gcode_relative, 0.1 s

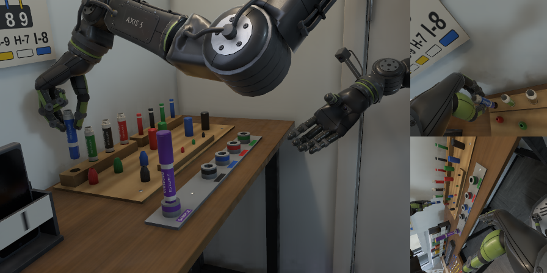R 233 113 831, -6 100 8, 61 10 -79, 96, tips 15 -12 123, 21 106 124, 4 106 125, -13 107 122, -28 104 102. L 523 483 866, 0 1 -100, -74 -67 -1, 11, tips 15 -32 124, 24 -59 125, 7 -57 125, -10 -42 57, -22 -41 52. Camera -161 775 1045, 70 -65 -30, -70 -71 -6

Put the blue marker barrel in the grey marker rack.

T2 G91 G1 X-5.0 Y-8.1 Z1.9 A0.0 B0.0 C0.7 S0.0
T2 M100 (ring) 0.4 -1.7 -0.4
T2 M100 (little) -0.3 -0.8 -1.0
